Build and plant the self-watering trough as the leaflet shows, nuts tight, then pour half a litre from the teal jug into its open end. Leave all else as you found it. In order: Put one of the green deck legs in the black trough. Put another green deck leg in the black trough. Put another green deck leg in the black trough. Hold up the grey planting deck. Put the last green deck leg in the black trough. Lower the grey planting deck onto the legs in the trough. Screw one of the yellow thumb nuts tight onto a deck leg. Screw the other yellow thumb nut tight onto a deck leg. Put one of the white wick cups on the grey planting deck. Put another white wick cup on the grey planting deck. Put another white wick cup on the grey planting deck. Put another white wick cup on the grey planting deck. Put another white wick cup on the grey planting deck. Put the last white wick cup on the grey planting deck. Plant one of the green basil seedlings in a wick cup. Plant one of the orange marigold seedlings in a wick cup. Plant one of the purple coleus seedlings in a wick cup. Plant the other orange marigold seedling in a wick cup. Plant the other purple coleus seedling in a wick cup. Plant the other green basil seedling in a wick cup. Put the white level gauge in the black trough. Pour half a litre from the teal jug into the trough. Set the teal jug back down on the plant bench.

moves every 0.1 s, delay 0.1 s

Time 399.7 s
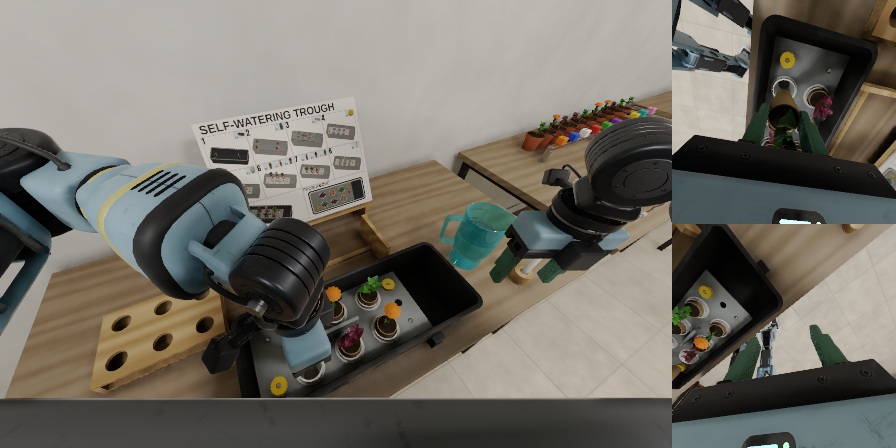C545 R579589302500600501600500500069e641539257 L491604278499600500458500591039e417542301 E500546

L500514500
L500508500
hold
hold
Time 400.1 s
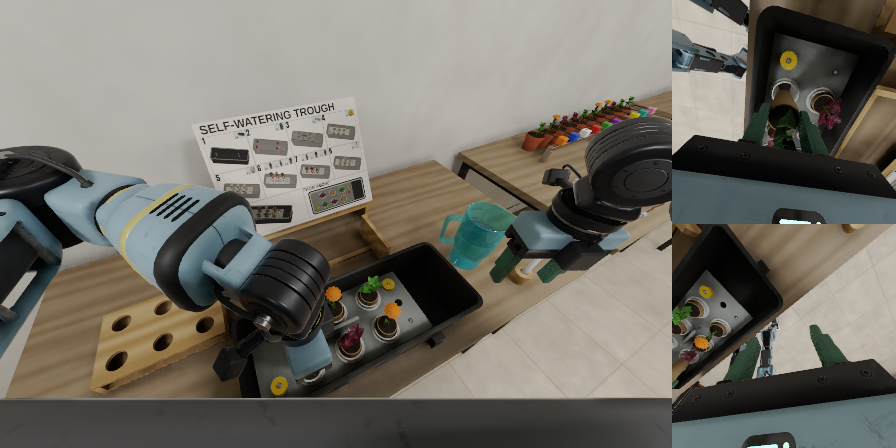C545 R579589302500600501600500500069e642539257 L491610278500600500458500591039e418546301 E500546

hold
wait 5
L500510501
L500520501
L500526501
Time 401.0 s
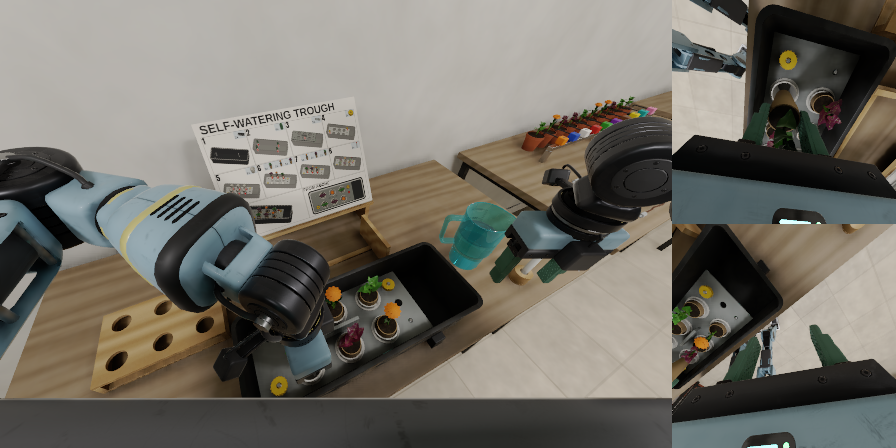C545 R579589302500600501600500500069e642539257 L491611279500600500458500591039e417547301 E500546

L499527501e501514499
L498526500
L499522500
L499516501
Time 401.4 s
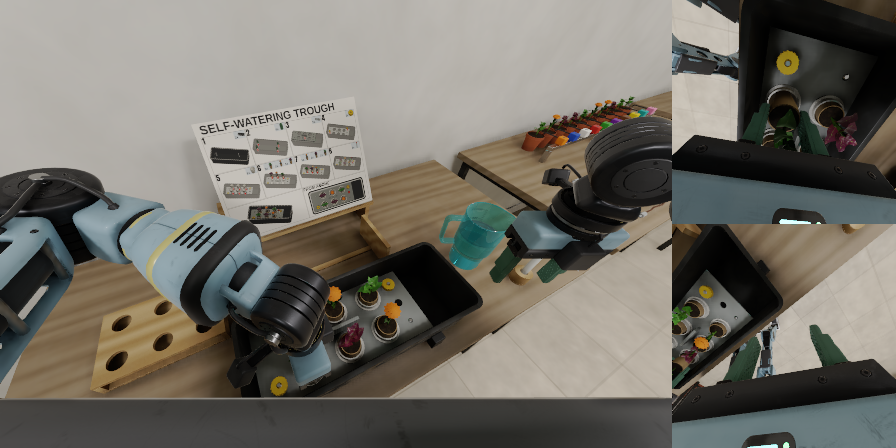C545 R579589302500600501600500500069e642539257 L490623279500600500458500591039e418554301 E500546

L500511500
L500506500
hold
hold
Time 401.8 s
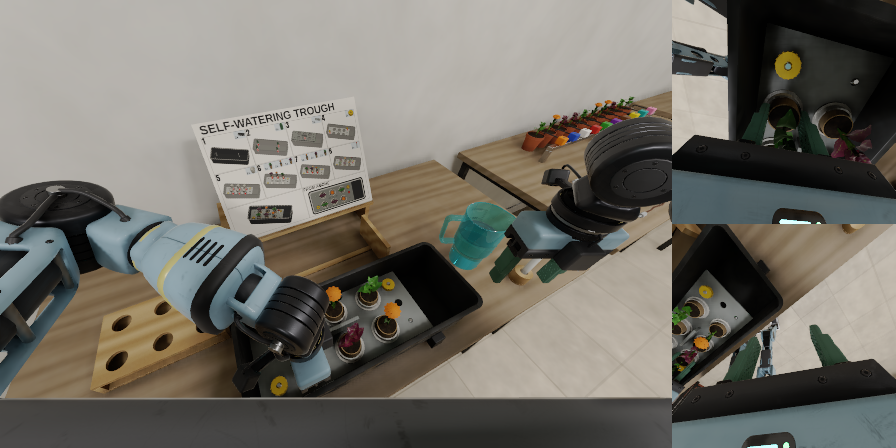C545 R579589302500600501600500500069e642539257 L490628279500600500458500591039e418557300 E500546

hold
L500500500500500500514
L500500500500500500511
hold
hold
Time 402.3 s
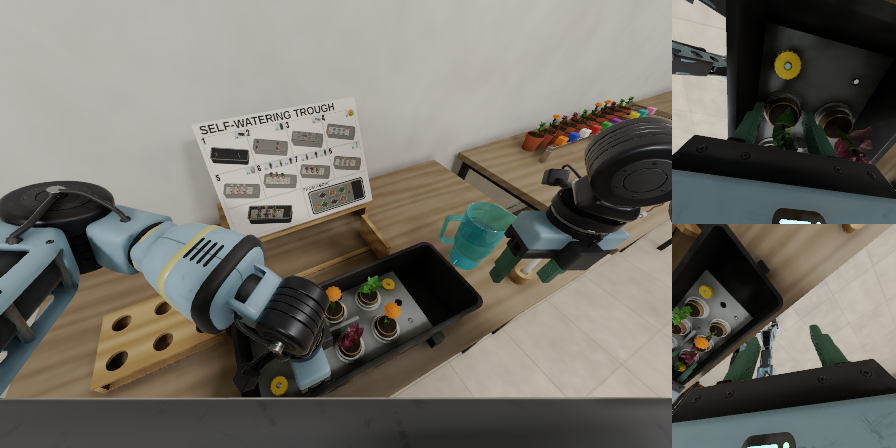C545 R579589302500600501600500500069e642539257 L490628279500600500458500591050e418557300 E500546

hold
hold
L501491499
L501480499
L501471500
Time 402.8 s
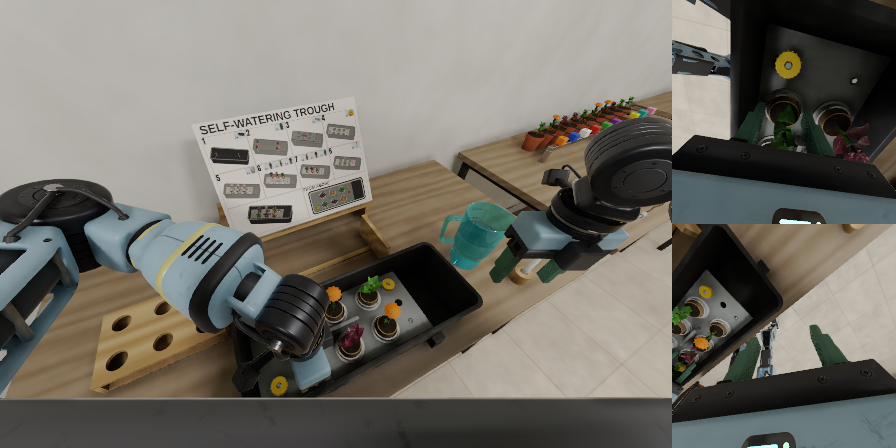C545 R579589302500600500600500500069e642539257 L490627279500600500458500591050e418557300 E500546

L500465501
L498459501e496471500
L494456503500501500505
L482462508500503500500
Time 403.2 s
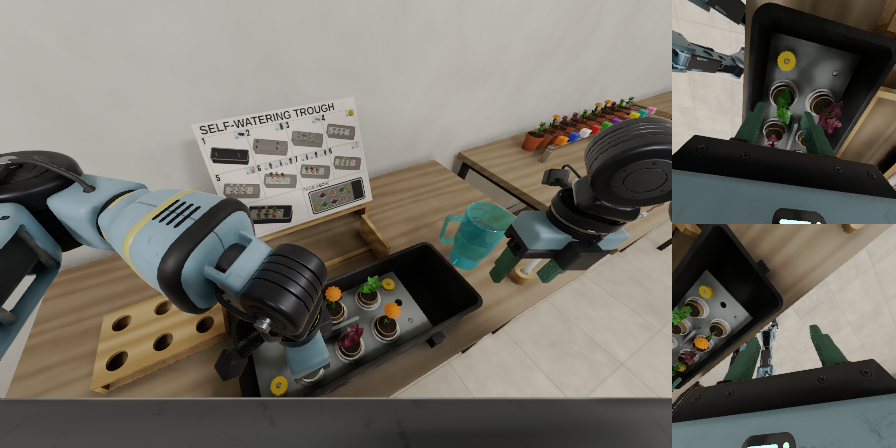C545 R579589302500600501600500500069e642539257 L490610279500600501458500591051e417547301 E500546

L470472513499504501500
L460482517499506501500
L457488518500507500500
L455491518500507500500
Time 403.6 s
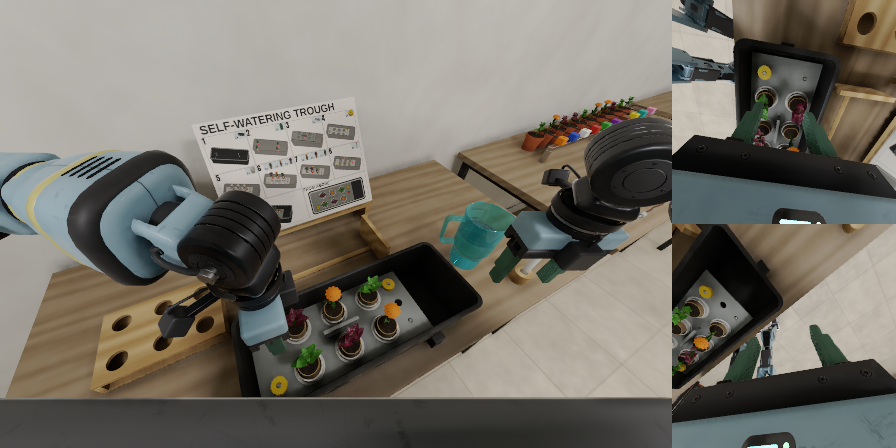C545 R579589302500600501600500500069e642539257 L479599284500600500464500593055e403539295 E500546

L456490518500507500505
L455491517500507500500e460497466
L454493515500507501500
L453494510500508501503
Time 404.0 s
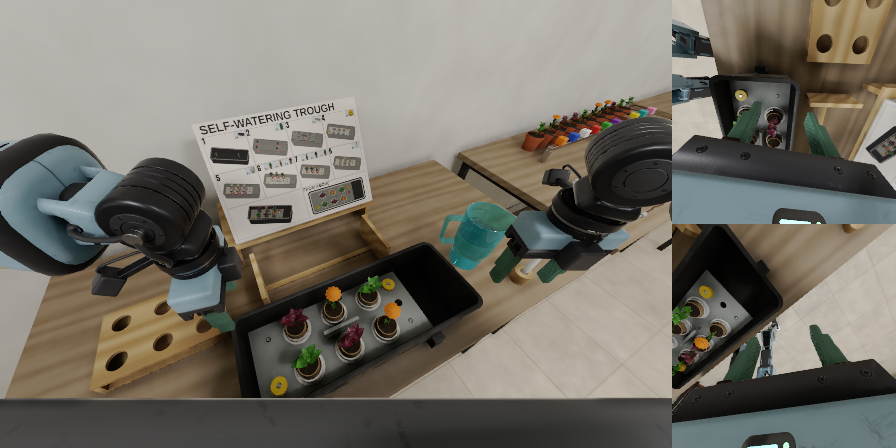C545 R579589301500600501600500500069e642539256 L457595292500600500475500597060e383539281 E500546

L453495506500509500505
L454497502500509500500
L457498501500509501500
L461497501500508501500
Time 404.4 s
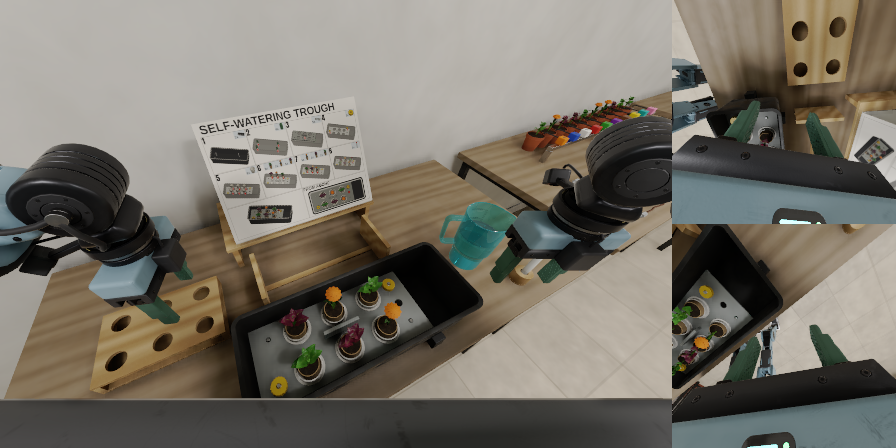C545 R579588301500600501600500500069e642539257 L437593294501600500488500599065e369541263 E500546

L465497501500507501504
L470497501500506500500e489500472
L474498501500505500500
L480498500500504500500
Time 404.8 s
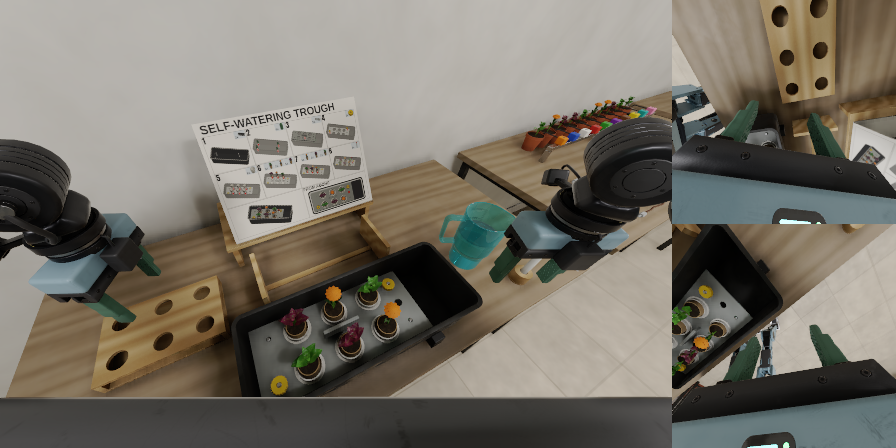C545 R579589302500600501600500500069e642539257 L423592295500600500498500600069e362543250 E500546

L485501499500503501500
L492499500
hold
hold
